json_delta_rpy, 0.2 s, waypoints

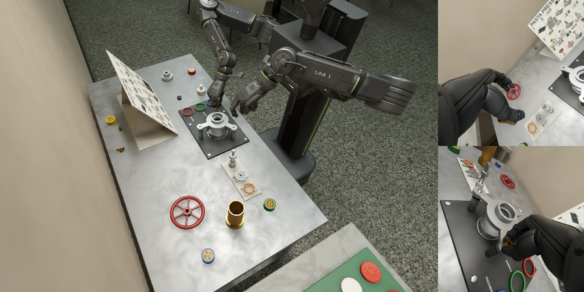R 420 -82 112, 0 0 -100, 87 49 0, 9, tips 15 28 104, 20 48 106, 6 50 105, -9 36 47, -18 35 43. L 473 193 336, 0 0 -100, -98 19 0, 50, tips 13 -8 105, 20 -71 105, 5 -71 105, -8 -34 56, -18 -33 51. Base. Camera 831 656 916, -29 -52 -80, -87 49 0

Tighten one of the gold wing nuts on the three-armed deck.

{"right": {"position": {"x": 1.4, "y": -2.3, "z": -1.5}, "rotation": {"roll": -0.3, "pitch": -0.4, "yaw": -13.0}, "grip": 0.00, "thumb": {"thumb_x": 1.2, "thumb_y": 18.3, "thumb_z": -7.2}, "index": {"index_x": -3.5, "index_y": -14.2, "index_z": -6.2}, "middle": {"middle_x": -0.8, "middle_y": -9.5, "middle_z": -4.6}, "ring": {"ring_x": -0.2, "ring_y": 0.2, "ring_z": -0.3}, "little": {"little_x": 0.3, "little_y": 0.0, "little_z": 0.0}}, "left": {"position": {"x": 0.4, "y": -0.4, "z": -0.3}, "rotation": {"roll": 0.1, "pitch": 0.0, "yaw": 0.0}, "thumb": {"thumb_x": 0.1, "thumb_y": 0.3, "thumb_z": 0.0}, "index": {"index_x": 0.6, "index_y": -0.4, "index_z": 0.0}, "middle": {"middle_x": 0.0, "middle_y": -0.1, "middle_z": 0.0}, "ring": {"ring_x": 0.0, "ring_y": -0.1, "ring_z": 0.0}, "little": {"little_x": 0.1, "little_y": 0.1, "little_z": 0.0}}, "base": {"forward": -0.1, "left": 0.0, "turn_left": 0.0}}
